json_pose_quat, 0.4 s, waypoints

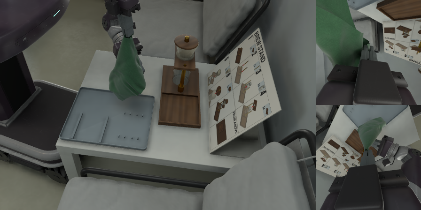R 431 39 342, 17 5 -98, -94 32 -14, 2. L 466 57 177, 73 -58 -34, 62 78 0, 6. Base. Camera 743 -652 844, -18 65 -74, 94 34 6
{"right": {"position": [0.431, 0.039, 0.342], "rotation": [0.083, -0.584, 0.807, -0.028], "gripper": 0.002}, "left": {"position": [0.466, 0.057, 0.177], "rotation": [0.541, 0.271, 0.774, -0.188], "gripper": 0.006}, "base": [0.000, 0.000, 0.000]}

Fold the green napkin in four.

{"right": {"gripper": 0.000}, "left": {"gripper": 0.000}}
